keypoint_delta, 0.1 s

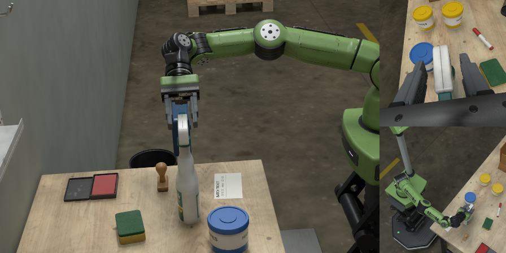R -62 701 1359, 4 54 -84, -100 1 -4, 50. Camera 964, -3 47 88, 100 6 0

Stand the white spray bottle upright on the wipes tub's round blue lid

R502515481493501499505501500
